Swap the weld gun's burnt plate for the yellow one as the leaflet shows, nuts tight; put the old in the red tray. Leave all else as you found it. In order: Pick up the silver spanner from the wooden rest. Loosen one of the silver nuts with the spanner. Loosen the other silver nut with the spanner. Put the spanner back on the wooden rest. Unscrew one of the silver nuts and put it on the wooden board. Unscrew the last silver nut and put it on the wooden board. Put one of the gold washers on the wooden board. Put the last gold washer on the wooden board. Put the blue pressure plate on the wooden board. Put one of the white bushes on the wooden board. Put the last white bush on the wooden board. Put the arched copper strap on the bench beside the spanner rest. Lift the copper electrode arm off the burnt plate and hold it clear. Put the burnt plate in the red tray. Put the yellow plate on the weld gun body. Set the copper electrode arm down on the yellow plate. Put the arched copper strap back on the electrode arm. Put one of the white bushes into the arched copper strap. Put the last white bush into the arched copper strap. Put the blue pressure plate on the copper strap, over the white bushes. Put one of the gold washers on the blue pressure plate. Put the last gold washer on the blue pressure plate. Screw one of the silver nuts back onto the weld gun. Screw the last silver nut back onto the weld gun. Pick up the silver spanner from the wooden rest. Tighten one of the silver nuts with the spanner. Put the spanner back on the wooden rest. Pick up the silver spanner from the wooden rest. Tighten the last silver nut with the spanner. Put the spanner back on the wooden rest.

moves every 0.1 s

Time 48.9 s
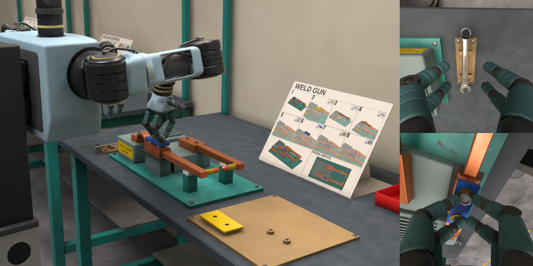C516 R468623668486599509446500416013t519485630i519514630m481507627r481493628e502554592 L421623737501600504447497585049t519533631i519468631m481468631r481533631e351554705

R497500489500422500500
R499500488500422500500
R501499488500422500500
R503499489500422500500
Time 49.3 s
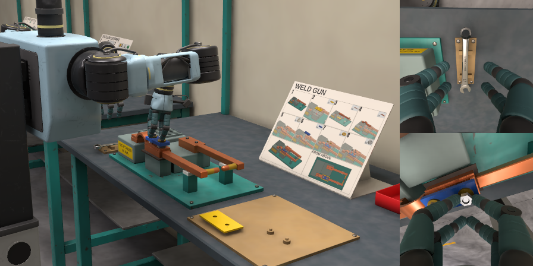C516 R467623665484598495531500405013t519485630i519514630m481507627r481493628e499557595 L421623737501600504447497585049t519533631i519468631m481468631r481533631e351554705

R505500490500422500500
R507500491500422500500t500506498i500490497m500499500r500501500
R508499493500422500500i500491497
R509499495500422499500
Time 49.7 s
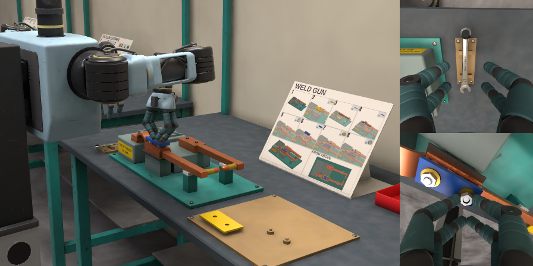C516 R470623662493598484594500465013t519486630i519515631m481507628r481493628e496558598 L421623737501600504447497585049t519533631i519468631m481468631r481533631e351554705

R510499498500422499500t499505499i500491497m500499500r500500499
R510500500500422499500t499504499i500492497m500501500r500499500
R509500502500421499500t499503499e498491501
R508500504500421500500i500493498r500498501
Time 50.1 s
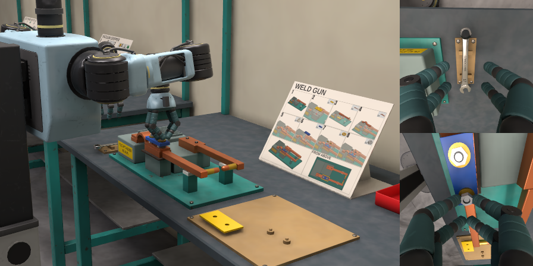C516 R473623662509599485586500551014t518486631i519516631m481508628r481492628e495556599 L421623737501600504447497585049t519533631i519468631m481468631r481533631e351554705

R506499506500422500500t500502499i500493498m500502501
R505499507500422500500t500503499m500501500r500499500
R503499506500435499500i500491497m500499500r500501500
R501499503500459499500t500504498i500490496m500498499r500502499
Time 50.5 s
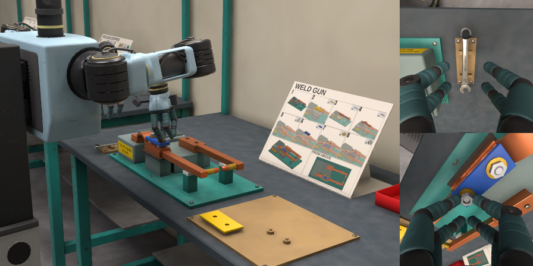C516 R475623665517599497517500599014t518486630i519516631m481509628r481491629e497554597 L421623737501600504447497585049t519533631i519468631m481468631r481533631e351555705

R500500501t500506498i500488496m500496499r500504499
R500500499500494500500t500505499i500490497m500498500r500501500
Rt500506498i500488496m500497499r500502499
Rt500503500i500493498m500501501r500498501
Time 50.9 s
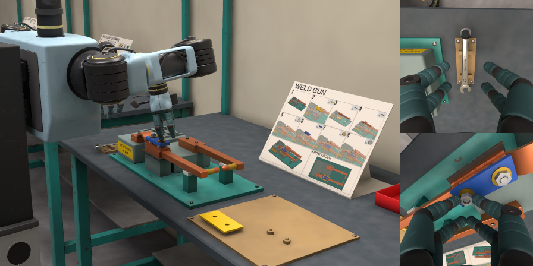C516 R475623666518598500500500600013t518486631i519515631m481507628r481493628e497554597 L421623737501600504447497585049t519533631i519468631m481468631r481533631e351555705

Rt500503499m500502501
R500500498500504500500t500502500i500495499
R499500495500525500500t500501500i500498500m500500499r500501500
R498500492500549500500t500499500i500501500r500500499
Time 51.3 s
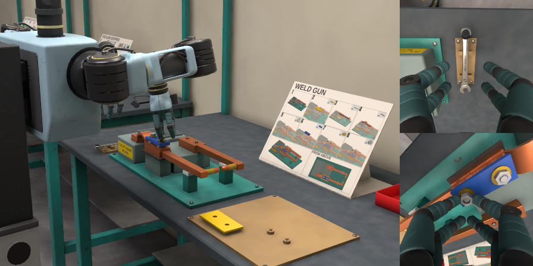C516 R475623666517598499508500600014t518485631i519516631m481508629r481491629e497554597 L421623737501600504447497585049t519533631i519468631m481468631r481533631e351555705

R496500490500567500500t500497500i500503500m500502500r500498500
R495499490500575500500m500503500
R493499491500577500500r500497500
R491499492500577500500
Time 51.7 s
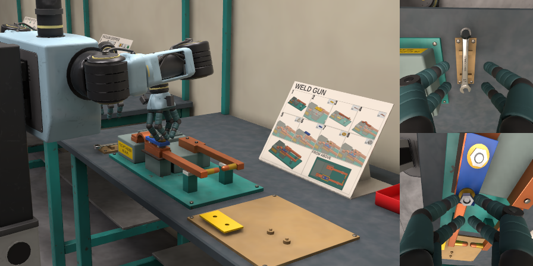C516 R474623663511599487577500564020t518483631i519519631m481510628r481490629e495555599 L421623737501600504447497585049t519533631i519468631m481468631r481533631e351555705

R490500494500578500500m500503501r500497501
R490500496500578500500t500499500m500505502r500495502
R490500499500578500500m500506502r500494502
R490499501500578500500m500506502r500495501
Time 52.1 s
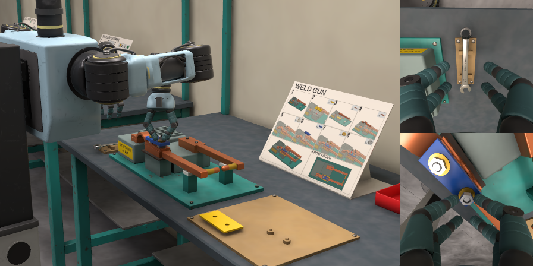C516 R470623662497599483598500480021t518482631i519519631m481514630r481486630e496557598 L421623737501600504447497585049t519533631i519468631m481468631r481533631e351555705

R491499504500578500500r500496501
R492499505500578501500e509498492
R494499507500578501500 Le501502501
R496499508500578501500
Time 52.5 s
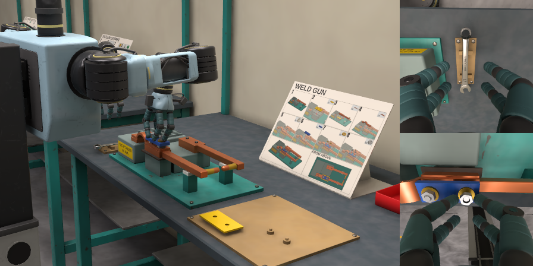C516 R467623664485599492546500411021t518482631i519519631m481518631r481482631e499557596 L421623737501600504447497585049t519533631i519468631m481468631r481533631e351554705

R499500508500578500500
R501499508500578500500
R503499508500578501500
R504499507500578501500
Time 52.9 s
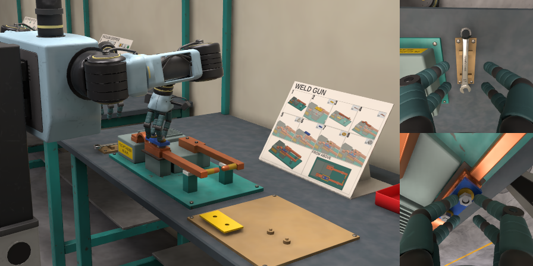C516 R467623668485599507460500409021t518482631i519519631m481518631r481482631e502555592 L421623737501600504447497585049t519533631i519468631m481468631r481533631e351555705

R506499506500577501500e500484498
R508499504500578500500
R509499502500578500500
R510499500500578500500t500504500i500496500m500496500r500504500
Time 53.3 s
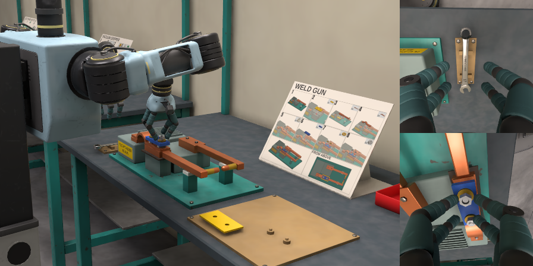C516 R470623670496599516403500474021t518481631i519519631m481518631r481482631e501549592 L421623737501600504447497585049t519533631i519468631m481468631r481533631e351555705

R510499498501578500500t500504499i500494498m500495499r500505498
R509499497501570500500t500501500i500496500m500497500r500503500
R503500498501529500500t500503499i500496499m500498499r500503499
R497499500500481500500t500505498i500492497m500494498r500507498
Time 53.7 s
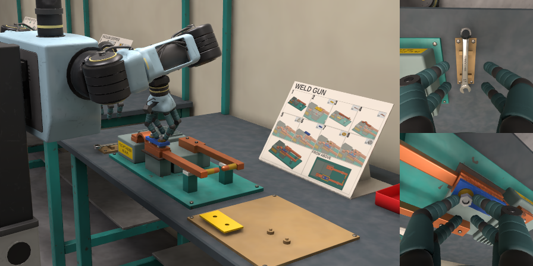C516 R473623670508598516412500547016t518483631i519515631m481514630r481486630e499545594 L421623737501600504447497585049t519533631i519468631m481468631r481533631e351555705

R493499500500444500500t500509497i500488495m500490496r500511496
R491499499500428500500t500507497i500490496m500492497r500508497
R490499497501423500500t500507497i500490495m500494497r500506497
R490499495501422500500i500490496m500497499
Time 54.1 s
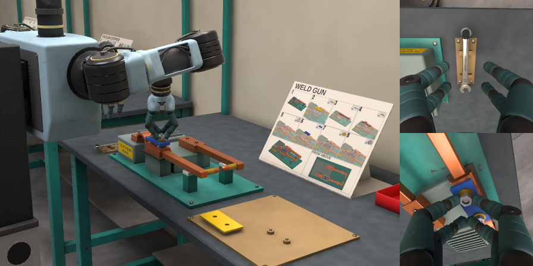C516 R470623670496599517402500479013t518485630i519514630m481507628r481493628e501549592 L421623737501600504447497585049t519533631i519468631m481468631r481533631e351555705

R491499493500422500500t500508498i500488496m500496499r500504499
R492499491500422500500
R494499490500422500500
R495499489501422500500
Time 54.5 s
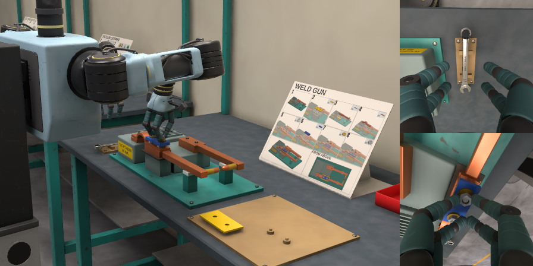C516 R467623668485599508455500411013t518485631i519514631m481507628r481494628e502555592 L421623737501600504447497585049t519533631i519468631m481468631r481533631e351555705

R498499488501422500500t500506498i500491497m500499500r500501500
R500499488500422500500t500505498i500493497m500501500r500498500
R502499489500422500500t500503499i500495498m500503501r500497501
R504500489500422500500i500497499m500504501r500496501
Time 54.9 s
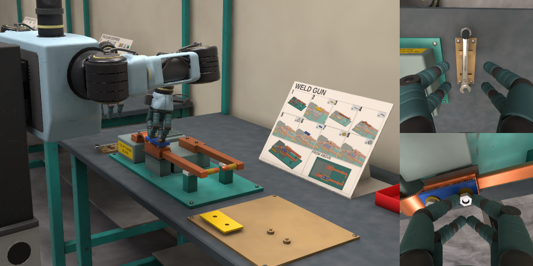C516 R467623664484599493541500409014t519485631i519514631m481508629r481492628e499557595 L421623737501600504447497585049t519533631i519468631m481468631r481533631e351555705

R506499491500422500500i500496499
R507499492500422500500t500504499i500494498m500501500r500499500
R509499494500422499500t500505498i500491497m500497499r500503499
R510499496500421499500i500490496
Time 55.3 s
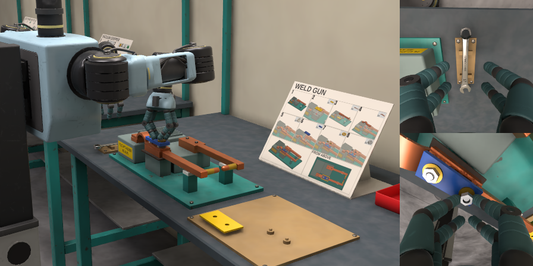C516 R470623662495598483597501475014t519485631i519515631m481510629r481490629e496558598 L421623737501600504447497585049t519533631i519468631m481468631r481533631e351555705

R510499499500421499500
R509499501500422499500i500491497
R508499503500422500500
R507499505500422500500e502491497
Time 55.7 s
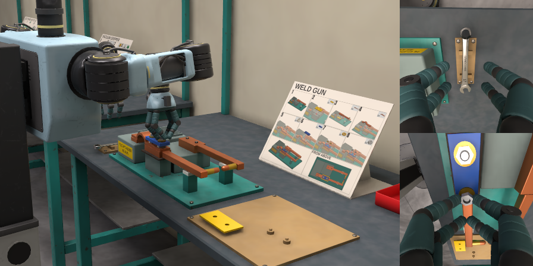C516 R474623662510599486580500560013t519486630i519515631m481508628r481493628e495556599 L421623737501600504447497585049t519533631i519468631m481468631r481533631e351555705

R505499507501421500500
R503499507501426499500t500503499i501492497m500501500r500499500
R502499505500446499500
hold
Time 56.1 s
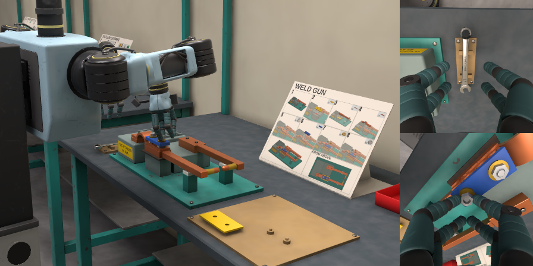C516 R475623665517599498511500599014t519486630i519516631m481508628r481492628e497554597 L421623737501600504447497585049t519533631i519468631m481468631r481533631e351555705

Ri501490496m500499500r500501500
Rt500504499i501489496m500498499r500502499
R500499498501499500500t500505499i501488496m500497499r500503499
Ri501489496
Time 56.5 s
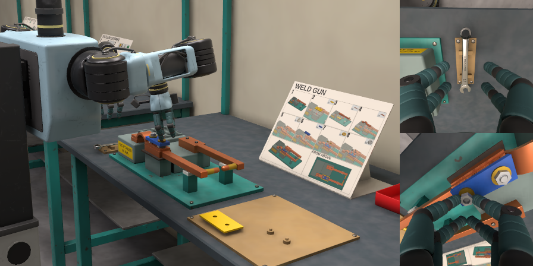C516 R475623666518598500501500600013t519486630i519515631m481508628r481493628e497554597 L421623737501600504447497585049t519533631i519468631m481468631r481533631e351555705

Rt500504499i501490496m500499500r500501500
R499500498500500500500t500503499i501491497m500501500r500499500
R499500497500513500500t500502499i500496498
R498500493500537500500t500501500i500499500m500499500r500501500
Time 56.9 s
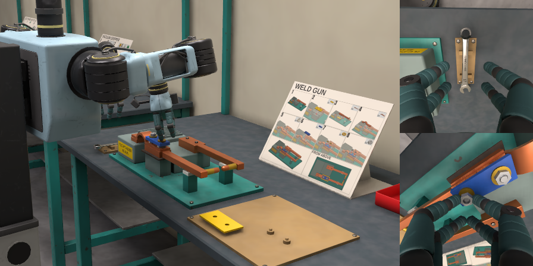C516 R475623666517598500504500600013t519486631i519515631m481508628r481492628e497554597 L421623737501600504447497585049t519533631i519468631m481468631r481533631e351555705

R497499491500559501500t500498500i500502500m500502500r500498500
R495499489500572501500t500496500i500504500m500503500r500497500
R494499490500576500500
R493500491500577500500t500498500
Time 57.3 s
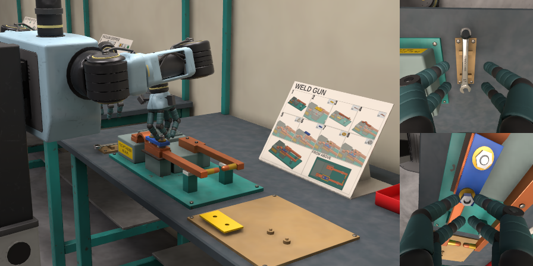C516 R474622663512599488569500572020t519482631i519519631m481510628r481490628e496555599 L421623737501600504447497585049t519533631i519468631m481468631r481533631e351555705

R491500494500578500500
R490499496500578500500i500499500m500504501r500496501
R489499498499578500500m500505502r500494502
R490499500499578500500m500506502r500493502
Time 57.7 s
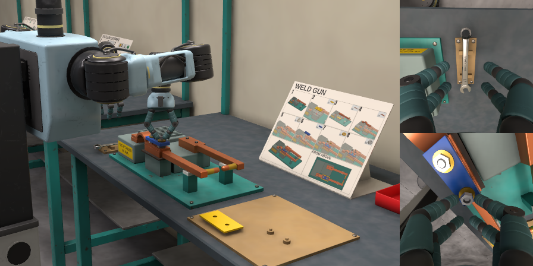C516 R471622662498599483600500491021t519482631i519519631m481513629r481487629e496557599 L421623737501600504447497585049t519533631i519468631m481468631r481533631e351555705

R491500502500578501500m500505502r500495502
R492500504500578500500
R493499506500577500500r500498501e509498491
R495499507500577500500e508495491
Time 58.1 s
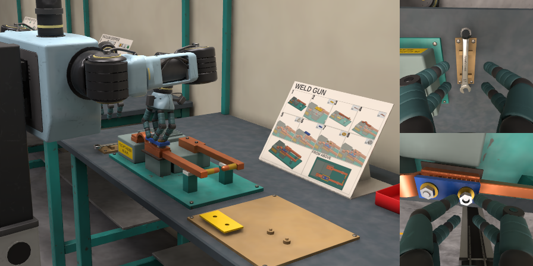C516 R468623663486599491556500417020t519482631i519518631m481518631r481482631e498558596 L421623737501600504447497585049t519533631i519468631m481468631r481533631e351555705

R497499508500578501500e509493490
R499499509500578501500m500501500r500499500
R501499509500578501500
R504499508500578501500
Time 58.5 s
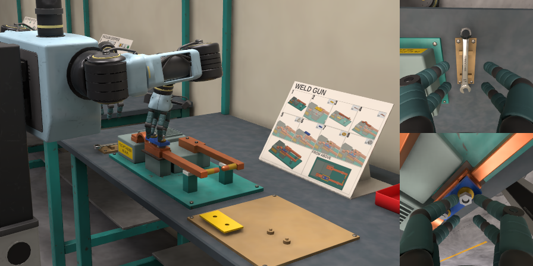C516 R467623667484599505470500404020t519482631i519518631m481518631r481481631e501555593 L421623737501600504447497585049t519533631i519468631m481468631r481533631e351555705

R506500506500578501500
R507499505500578500500
R509499503500578500500
R509499502500578500500
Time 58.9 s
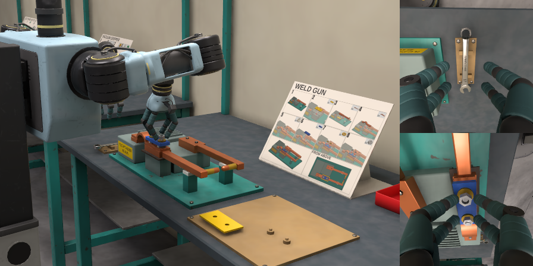C516 R470623670494599516407500463021t519482631i519518631m481519631r481481631e502550592 L421623737501600504447497585049t519533631i519468631m481468631r481533631e351555705

R510499499500578500500t500501500i500498500m500498500r500502500
R510499497501578500500t500504499i500493498m500493498r500507498
R506499497501551500500t500501500i500498500m500499500r500502500
R500499498501504500500t500503499i500495498m500495498r500505498
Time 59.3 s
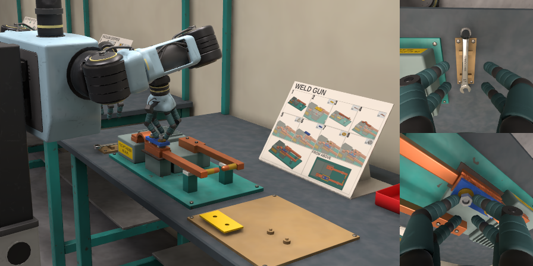C516 R473623670508598516410500544016t519483631i519516631m481515630r481485630e499546594 L421623737501600504447497585049t519533631i519468631m481468631r481533631e351555705

R495499500500460500500t500506498i500491496m500492497r500508497
R492499500500434500500t500507497i500489495m500490496r500510496
R490499498500425500500t500508497i500489496m500491497r500509497
R490499496501423500500
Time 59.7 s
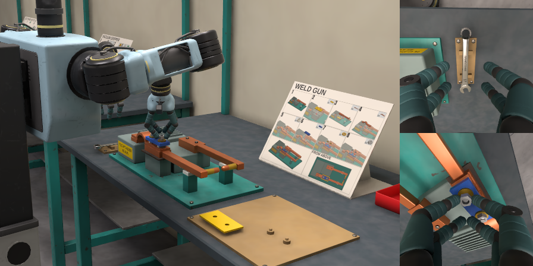C516 R471623670498599517401500489014t519485630i519514630m481507627r481493627e501549592 L421623737501600504447497585049t519533631i519468631m481468631r481533631e351555705

R490499494501422500500t500507498i500489496
R491499492501422500500
R493499491500422500500
R495499489500422500500
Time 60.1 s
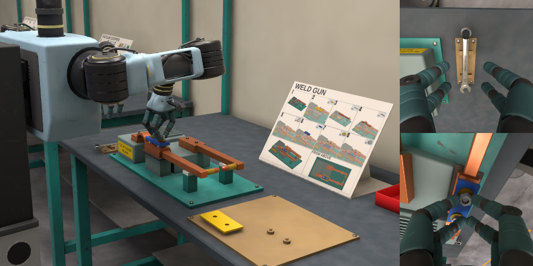C516 R468622668486598509445500416013t519485630i519514630m481507627r481493627e502554592 L421623737501600504447497585049t519533631i519468631m481468631r481533631e351555705

R497499489500422500500
R499499488501422500500
R501499488501422500500
R503499489500421500500
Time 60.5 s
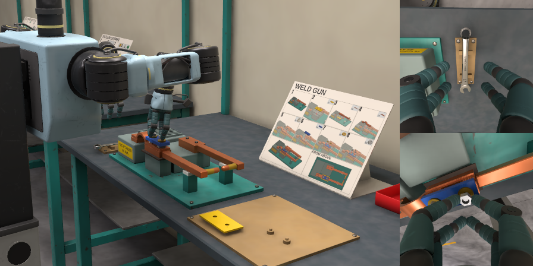C516 R467622665483598495531500405013t519485630i519514630m481507627r481493627e500557595 L421623737501600504447497585049t519533631i519468631m481468631r481533631e351555705

R505499490500421500500
R507499491500422500500
R508499493500422500500
R509499495501422499500
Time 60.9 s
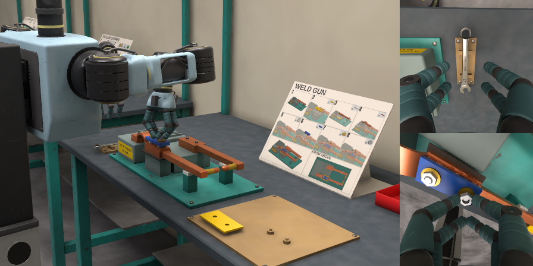C516 R469622662492598485589501455013t519485630i519514630m481507627r481493627e497558598 L421623737501600504447497585049t519533631i519468631m481468631r481533631e351555705

R509499498501422499500
R509499500500422499500
R508499502500422499500e497493503
R507499504500421499500e499492501
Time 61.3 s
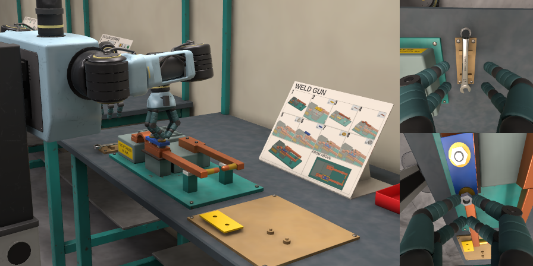C516 R473622662508599485586500550013t519486630i519515630m481507627r481493627e495556599 L421623737501600504447497585049t519533631i519468631m481468631r481533631e351555705

R506499506500421500500e503492496
R505499507500421500500
R503499506500435499500
R501499503501459499500
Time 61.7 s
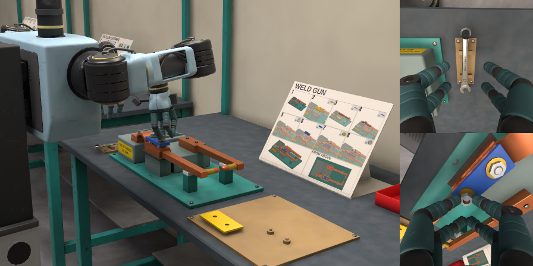C516 R475622665517599497517500599013t519486630i519515630m481507627r481493627e497554598 L421623737501600504447497585049t519533631i519468631m481468631r481533631e351555705

hold
hold
hold
Rt500504499i500490497m500499500r500501500
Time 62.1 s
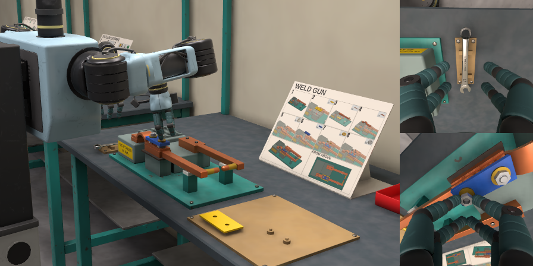C516 R475622666517598500501500600013t519486630i519515630m481507627r481493627e497554597 L421623737501600504447497585049t519533631i519468631m481468631r481533631e351555705

Rt500501500i500494499m500503502r500497502
Ri500495499m500505502r500495502
R500500498t500504499i500491497m500501500r500500499
Rt500505498i500489496m500498499r500502499
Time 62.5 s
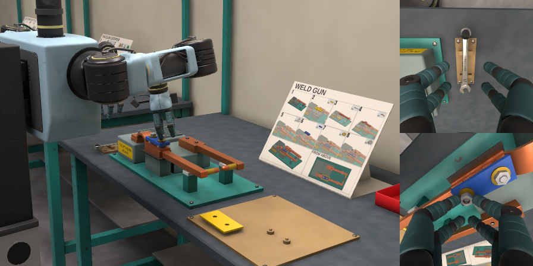C516 R475622666517598500501499600013t519486630i519515631m481510629r481491628e497554597 L421623737501600504447497585049t519533631i519468631m481468631r481533631e351555705

Rt500506498i500488496m500495498r500505498
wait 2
Rt500506498i501487495m500497499r500503499
R500498498t500508497i501485494m500494498r500505498
R500496498t500510497i501482493m500492497r500508497
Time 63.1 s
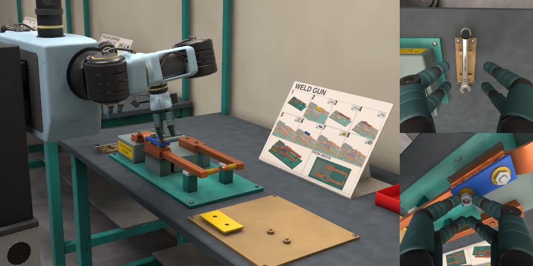C516 R475622666517598500501499600012t519486630i519515631m481506628r481494627e497554597 L421623737501600504447497585049t519533631i519468631m481468631r481533631e351555705

R500491498t500508497i501485494m500495498r500505498
R500486498t500505499i501489496m500499500r500501500
R505483489500502500500t500506498
R515482474500506500500
